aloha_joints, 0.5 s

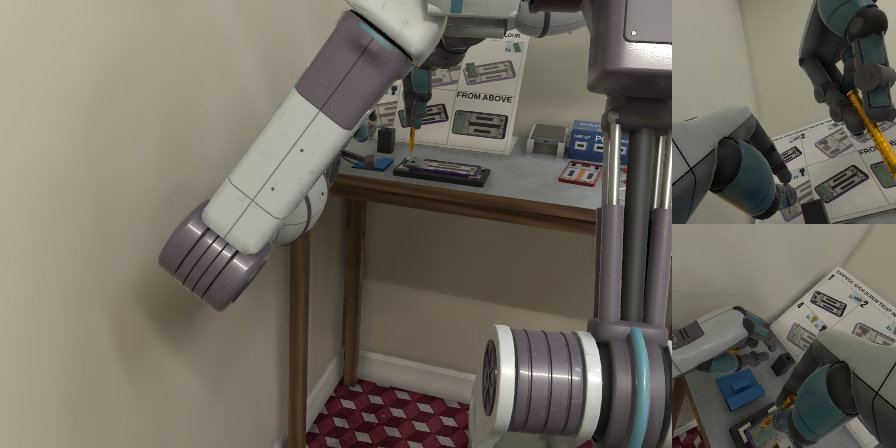R joints 117 8 -106 111 -138 72 -85, 589 258 938, 7 6 -100, 92 39 9, 0, tips 21 46 153, 25 69 155, 9 56 79. L joints 10 34 3 111 23 11 24, 672 355 903, 88 -31 -36, -41 -10 -91, 0, tips 22 -45 154, 25 -71 155, 9 -55 93. Torso joints 461. Base. Camera -818 214 1254, 92 13 -37, 15 -99 3
[0.168, 0.597, 0.058, 1.936, 0.405, 0.201, 0.421, 0.00, 0.022, -0.045, 0.154, 0.025, -0.071, 0.155, 0.009, -0.055, 0.093, 2.037, 0.132, -1.849, 1.942, -2.411, 1.248, -1.490, 0.00, 0.021, 0.046, 0.153, 0.025, 0.069, 0.155, 0.009, 0.056, 0.079, 0.461, 0.000, 0.000, 0.000]

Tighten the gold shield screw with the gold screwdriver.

[0.168, 0.597, 0.058, 1.937, 0.405, 0.200, 0.421, 0.00, 0.022, -0.045, 0.154, 0.024, -0.071, 0.156, 0.009, -0.055, 0.093, 2.017, 0.060, -1.832, 1.907, -2.383, 1.462, -1.299, 0.00, 0.025, 0.064, 0.147, 0.027, 0.052, 0.149, 0.009, 0.056, 0.079, 0.461, 0.000, 0.000, 0.000]
